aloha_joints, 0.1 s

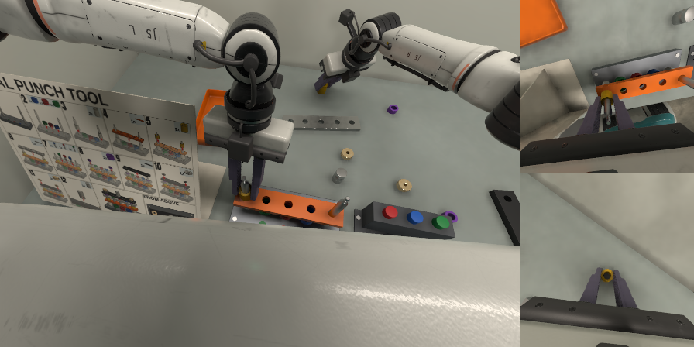R joints 79 18 -93 45 -96 48 7, 731 -149 29, 46 19 -87, 39 -92 0, 28. L joints 98 20 -102 110 -71 83 -106, 304 50 108, -26 6 -96, -21 -98 0, 28. Torso joints 406. Base. Head 5 62. Camera 134 6 505, 47 4 -88, 9 -100 0
[1.704, 0.350, -1.784, 1.923, -1.247, 1.440, -1.847, 0.22, 1.373, 0.314, -1.630, 0.792, -1.684, 0.839, 0.119, 0.22, 0.406, 0.000, 0.000, 0.000, 0.087, 1.083]

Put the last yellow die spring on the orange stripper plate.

[1.697, 0.350, -1.789, 1.925, -1.257, 1.435, -1.845, 0.14, 1.373, 0.313, -1.630, 0.791, -1.684, 0.839, 0.118, 0.14, 0.406, 0.000, 0.000, 0.000, 0.087, 1.083]
